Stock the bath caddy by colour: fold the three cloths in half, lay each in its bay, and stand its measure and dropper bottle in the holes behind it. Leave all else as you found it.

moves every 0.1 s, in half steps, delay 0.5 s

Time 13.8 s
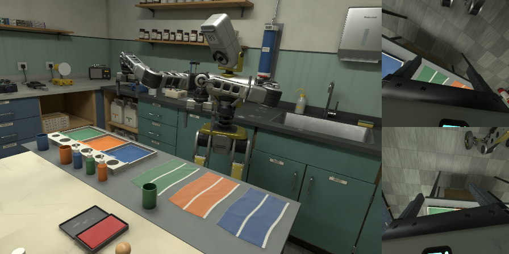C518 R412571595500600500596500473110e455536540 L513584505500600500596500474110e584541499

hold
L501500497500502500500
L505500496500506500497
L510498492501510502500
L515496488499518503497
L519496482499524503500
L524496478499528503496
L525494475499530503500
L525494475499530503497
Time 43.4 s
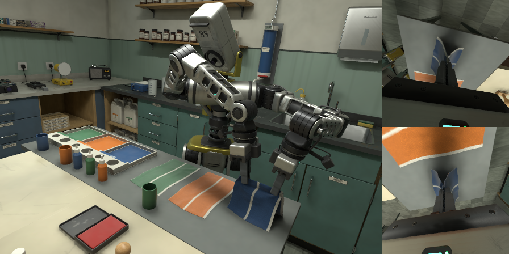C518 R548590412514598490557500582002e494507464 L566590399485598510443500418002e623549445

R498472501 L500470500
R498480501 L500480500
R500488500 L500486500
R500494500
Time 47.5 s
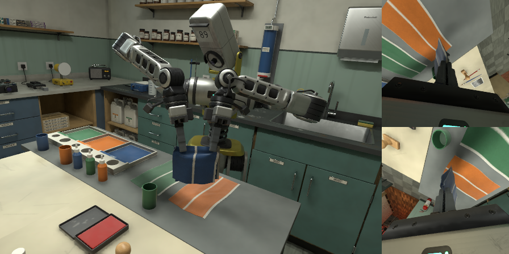C518 R496571415523593472486532594002e436505484 L518571418489594467514468406002e593536439

hold
B500500499
B500500494
B500500484
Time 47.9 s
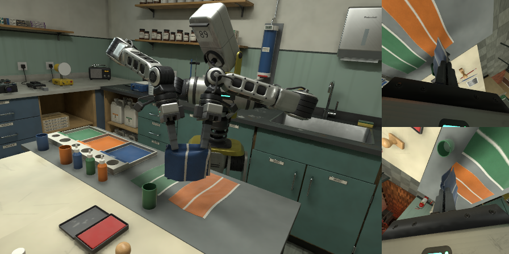C518 R493571415524593471481534592002e434506486 L514570420490593464520466408002e590535439

B500500473
L498500501 B500500461
R496500501 B500500451
B500500442
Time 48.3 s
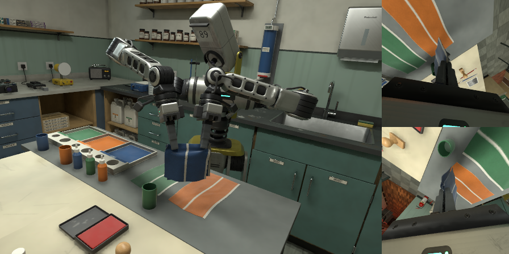C518 R492570415524592471480535592002e433506486 L514570420490593464520466408002e589535439

L499498503 B500500435
R498500501501502502500 B500500428
B500500424
L500500500 B500500421
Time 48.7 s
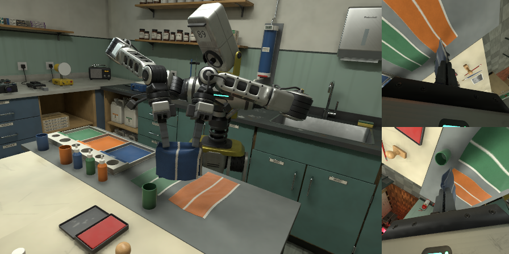C518 R482570420522592468489534593002e429506498 L503570423487593465511466407002e579535434

R498498501500500500500 B500500420
B500500420
R500500500 B500500423
B500500428
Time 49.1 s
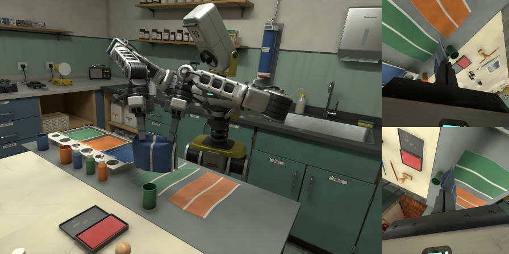C518 R460571434514593465508534594002e424506521 L482570432480593468492466406002e557535428

B500500433
B500500440
B500500449
B500500459
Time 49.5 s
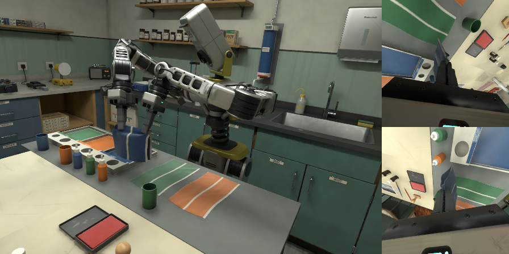C518 R439570455506592462530534589002e424506549 L460570448473593474471466411002e532535426

B500500469
R499500498 L503500497 B500500481
R501500497 B500500492
hold
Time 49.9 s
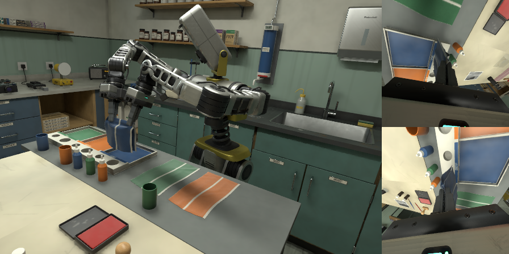C518 R426571476499592462546534582002e429506569 L445570465469593479454466418002e513535429

R499500498
hold
hold
hold
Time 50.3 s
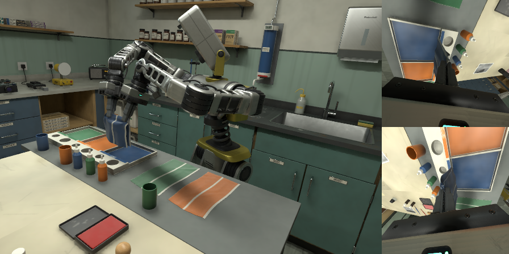C518 R422571485496592462553534578002e432506576 L440570473467593482448466422002e506535431

R500500500 L500500500
hold
hold
hold
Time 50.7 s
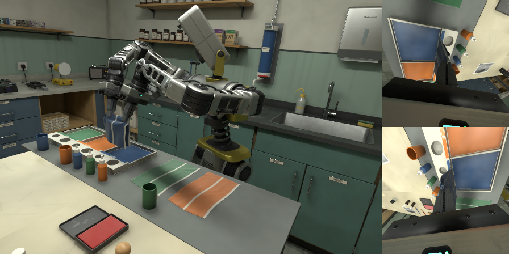C518 R422571484496593462553534578002e432506575 L440570472467593482448466422002e507535431

hold
hold
hold
hold
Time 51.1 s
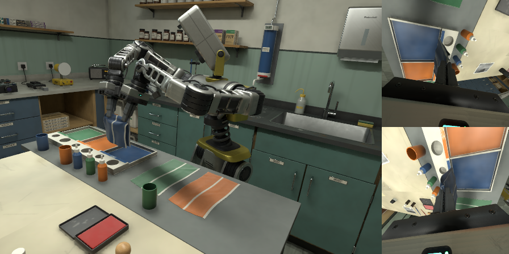C518 R422571484495593462553534578002e432506575 L440570472467593482448466422002e506535431

hold
hold
hold
hold
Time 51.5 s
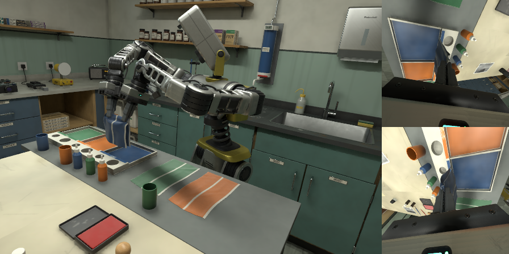C518 R422571484495593462553534578002e432506575 L440570472467593482448466422002e506535431

hold
hold
R499504498 L499504498
R499508498 L499508496
R497514497498500501500 L500516494498500501500
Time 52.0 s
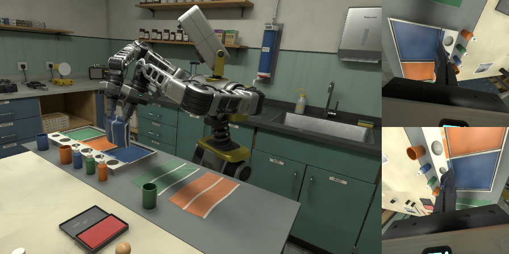C518 R422571484495593462553534578002e432506575 L440570472467593482448466422002e506535431

R497520497 L499520492
R497526497498500501500 L497526493498500501500
R497530497 L498530494498500501500
R497530499499500503500 L500532496496500501500
R500530500497500503500e492516501 L501530497
R501528502e487524505 L501530497496500501500
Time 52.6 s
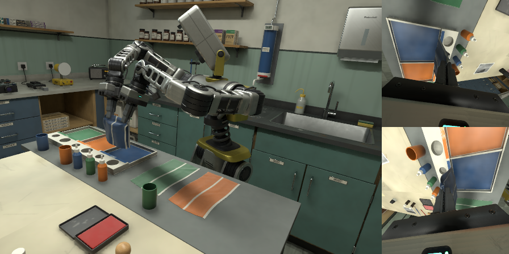C518 R422573484495592462552535578002e431507575 L440572472466592481448465422002e507537430

R499528503496500501500e490522506 L503532501496500501500
R503530507496500501500e495516508 L505530507496500501500
R507530512497500503500e493520516 L508528510496500501500
R508526516495502504500e492524523 L511524513495500504500
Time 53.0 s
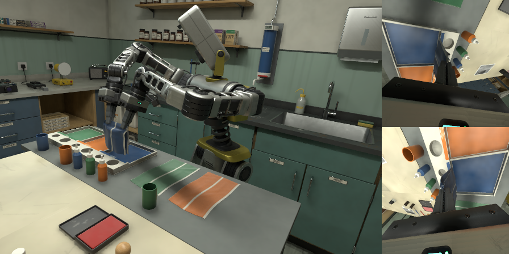C518 R421579483495592461552536577002e430510574 L439579471465592480448464423002e507540430

R508522516493502505500e494520524 L512522515493500505500
R511518517493500505500e494522528 L515522518493500503500
R510518520493500505500e495526532 L515518518491500504500
R511518522491500505500e498524533 L516518520491500505500
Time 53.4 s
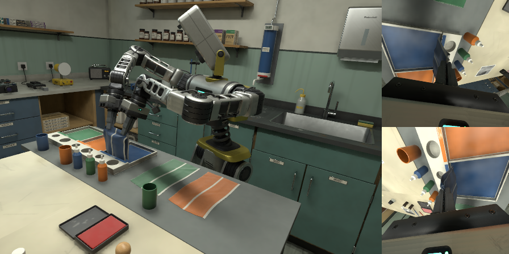C518 R422585484494591458551539577002e428514576 L440585471464591478449461424002e507543430

R513518523491502505500e498526533 L514518520491498505500
R513516523494502507500e498532533 L516518520491498504500
R511518524494500507500e500532532 L514518520491500504500
R512518521491500505500e500532532 L514520520493500503500
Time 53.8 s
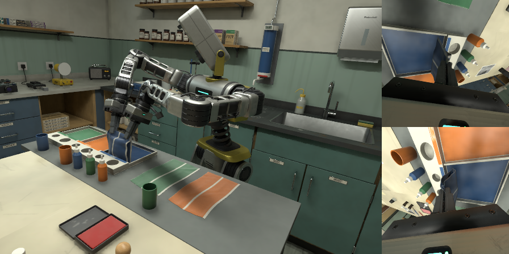C518 R424590487491588454550544575002e426519582 L442590475461588474450456425002e506545431

R512518521491500505500e500534534 L514518518493500505500
R512518521493502505500e503532531 L515520518493500505500
R510518520493502505500e504528528 L514520518493500505500
R510518520493500505500e505532530 L514518518491500504500
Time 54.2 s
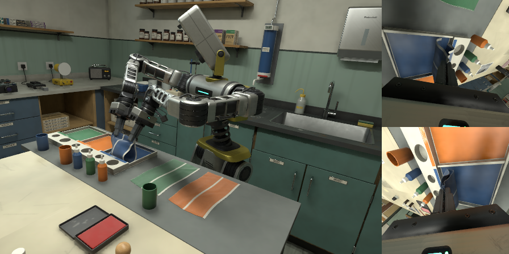C518 R427594492487585449548550572002e426525589 L445593479458585469452450428002e503547434

R510518520493500505500e506536532 L514518518491500504500
R510520520492500507500 L514522518493500503500
R509520518492502507500 L513520516493498505500
R511520517493502505500 L515520516491498505500
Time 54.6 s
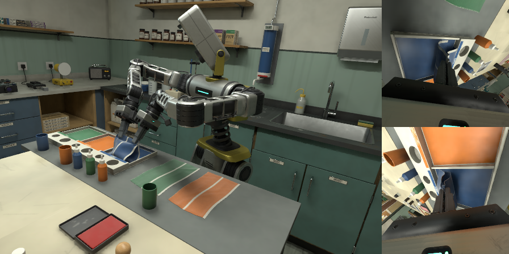C518 R430598496484582445547556569002e426532595 L448598483455582465454444431002e501548437

R511522517493500505500e510536526 L513522516491500505500
R509522518493500505500 L513522516493500503500
R509522518493500505500e517536528 L512522515493500503500
R508520516493500505500e515532528 L509520513493500505500
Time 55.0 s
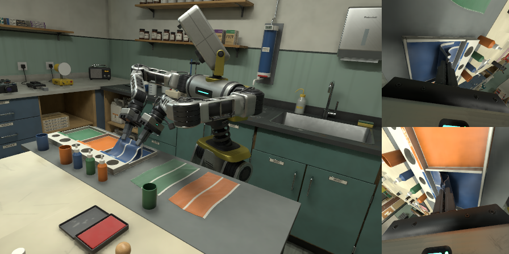C518 R433602500481578440544561566002e428539601 L450602487452578460456439434002e498550441

R506518515493502505500e514526520 L508518510495500504500
R504512509495502504500e509518513 L507514508496500501500
R502506506e506512510 L504508505
R499504503 L503504501498498501500
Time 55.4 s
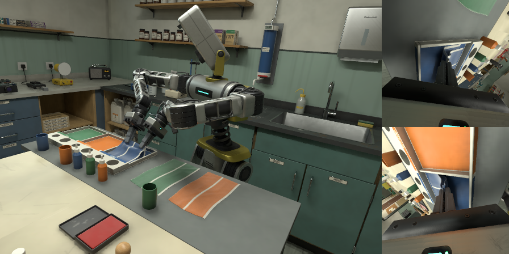C518 R435606503479574436542566563002e430546606 L453606491449574456458434437002e496553446

hold
hold
hold
R501500502 L504500499
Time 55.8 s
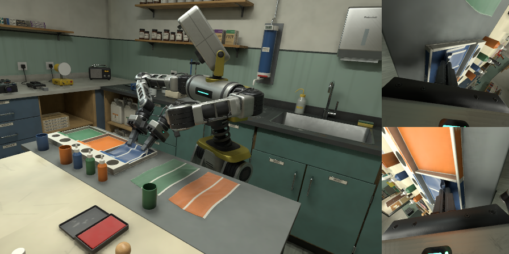C518 R437610506477571434541569560002e432550609 L455610493447571454460431440002e495555449

R503498503501500502514 L506500500499500498515
R504492505502500499512 L509494501501500497512e498486501
R507488508505500496513 L509488507505500496505e496476501
R508484510507500495500 L509484512507500495500e497476499
R509484512509500495503e502492506 L507482512509500495500e499478498
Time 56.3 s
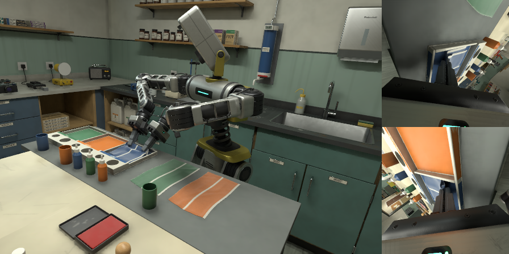C518 R437610506477571433541569560002e432550609 L455610493447571453460431440002e495556449

R509482513510500494500 L508482514510500494503e500476494
R509484513512500493503 L508482514512500491506e500478496
R508480510512500493500 L506480510512500491500e502476493
R507482506510500492500 L505482507510500494500e503476490
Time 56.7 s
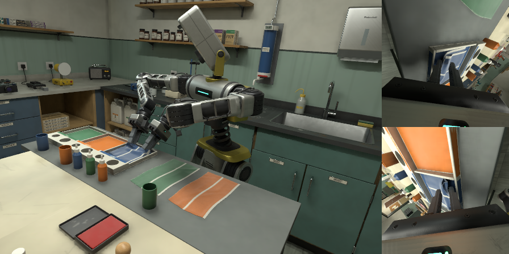C518 R438608507478574436542566562018e433548610 L457608494449573455458433438019e494552449

R503482503510500492500 L504482505510500494500
R501480502510500494503 L501480504510500494503
R501482502512500493500 L501480502512500491500
R501480502512500491500 L501480502510500492500
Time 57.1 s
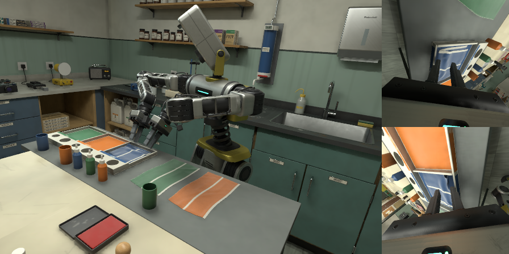C518 R440604510482579442545559567024e433546611 L458604497453580461455441433025e494547448

R500480500510500492500 L500480500510500492500
R500480500510500494504 L500482500510500494504
R500480500510500494500 L500480500510500494500
R500480500510500492500 L500480500510500494500
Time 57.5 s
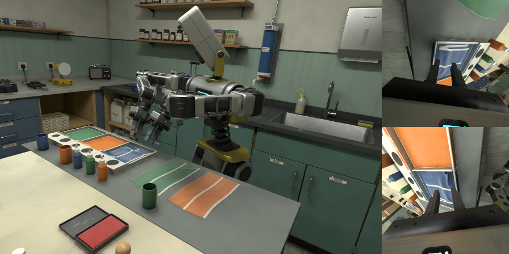C518 R441600511486585449548551571027e432544609 L459600498457585468452449429028e496545445

R500480500510500492500 L499480498510500492500
R499478498510500494503 L499480498512500491503
R499480496510500494500 L499482498510500494500
R499484496509500495500 L499484498509500495500
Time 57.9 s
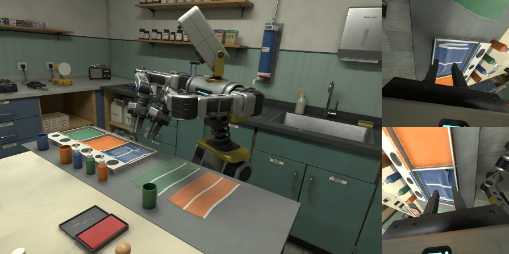C518 R441596511491589455551543575031e430541606 L459596498462589475450457425032e498544442

R499490498507500495500 L497488499505500496500
R500494500 L498494501503500497500
L500496500
hold
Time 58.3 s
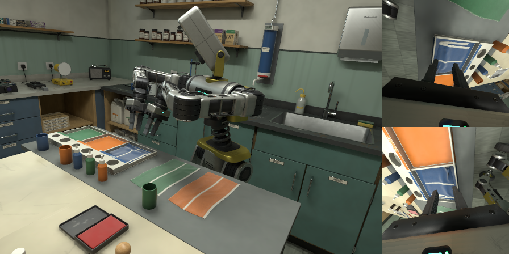C518 R441591511496592462553534578034e429539602 L459591498467593482448466422035e499544439

hold
hold
B500500504
B500500517
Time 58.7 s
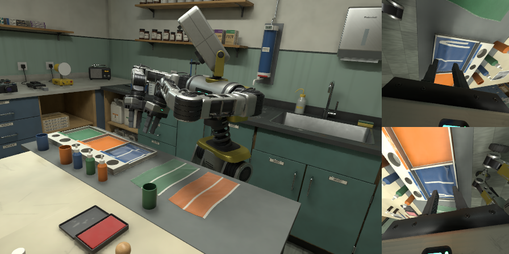C518 R441590510498594465553531579034e428538600 L459589498469594485447469421035e500543438

B500500534
R501500497 B500500549
L501500497 B500500560
R501500497 B500500566
B500500567
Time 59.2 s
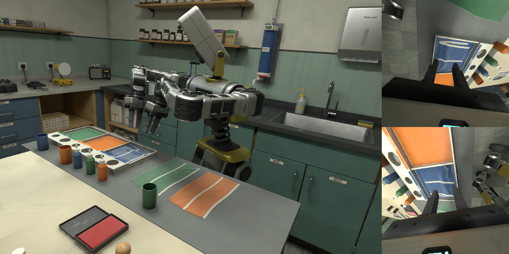C518 R441590509498594465552531580034e427538598 L459589496469594484448469420035e502543438

B500500562
B500500552
B500500537
R498498501 B500500519
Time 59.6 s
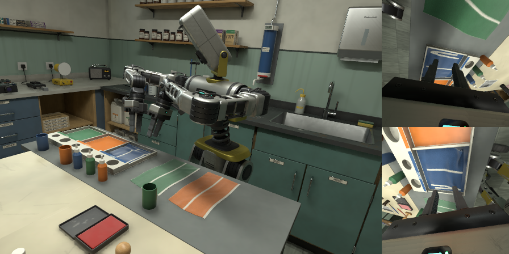C518 R446590492504594465538531587034e417538579 L467589483472594479462469413035e518543433

Re501492502
R497500503 L498500501
hold
hold
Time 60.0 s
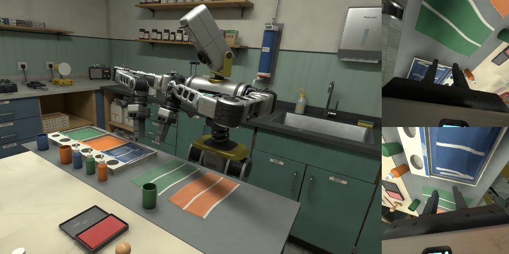C518 R454590478509594466524531592034e412538559 L476589472476594475476469408035e534543431

hold
R507502495502502499500 L506502493502502499500
R516502487 L516504485
R531506475504506499500 L532506471504506499500
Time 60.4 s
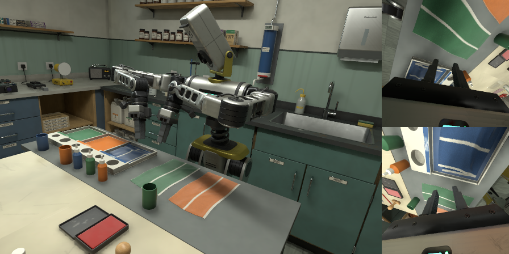C518 R454590478510594466523531592034e412537558 L476589472476594475477469408035e535543431

R545508466507510497500 L544508459507510497500
R559512458509512496500 L555510449509512496500
R567512453509512496500 L564510443511512496500
R571514451510512494500e528488395 L567512440510512494500
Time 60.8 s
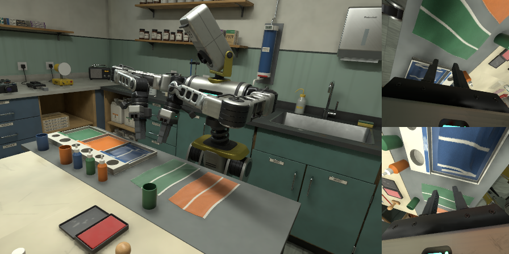C518 R456590477510594467524530592034e411536556 L477590471476594476476470408035e537544429

R571514451510514494500 L567512440510514494500
R571514451509514496500 L567514440510514494500
R569512452509512496504 L561512442509512496500
R554508462507510495500 L547510456507510497500
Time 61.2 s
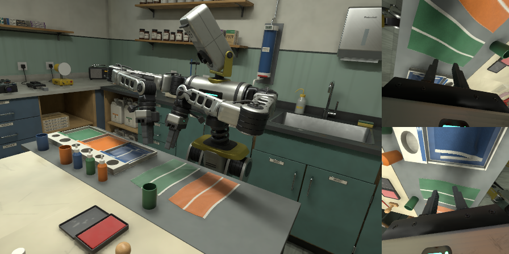C518 R467592468509596472532524592034e413535537 L489592460477596484468477408035e554547421

R535504474505508496500 L533508470505506496500
R531504481503504497497e530464467 L526504477503504497500
R530504482504504499500e551402470 L525504475504504499500
R526502479504506499507e560394473 L527504475504506499508
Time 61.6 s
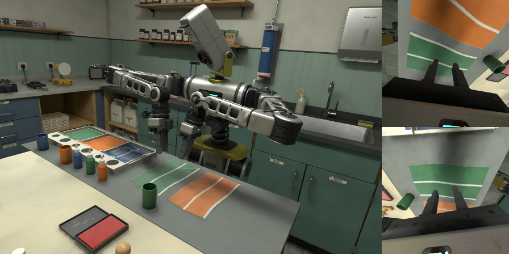C518 R483595458510597479541515590036e422534516 L502594448479598493459485410035e577550417

R540504465506508498500e575424460 L543508462506508498500
R564508450509512495507e588460440 L560510445509512496507
R578510442510514494500e589488436 L572512436511512496500
R575512445510514494500e578510442 L571512438510512494503
